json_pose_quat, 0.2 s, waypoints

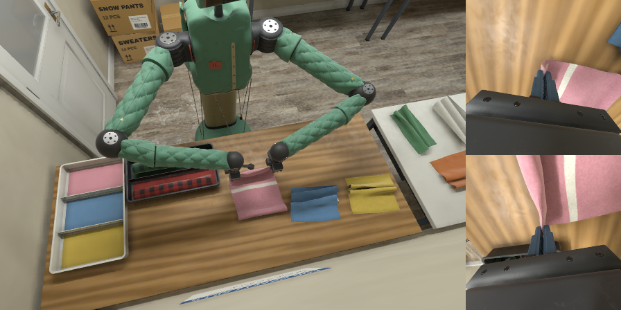R 637 -54 77, -8 -1 -100, 100 0 -8, 4. L 637 161 76, -7 0 -100, 100 0 -7, 4. Base. Camera 1080 -156 1272, -42 9 -90, 21 98 1
{"right": {"position": [0.637, -0.054, 0.077], "rotation": [0.025, -0.705, -0.708, 0.030], "gripper": 0.004}, "left": {"position": [0.637, 0.161, 0.076], "rotation": [0.027, -0.707, -0.707, 0.024], "gripper": 0.004}, "base": [0.000, 0.000, 0.000]}

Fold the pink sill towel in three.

{"right": {"position": [0.657, -0.053, 0.076], "rotation": [0.041, -0.704, -0.708, 0.046]}, "left": {"position": [0.657, 0.160, 0.076], "rotation": [0.042, -0.706, -0.706, 0.040]}}
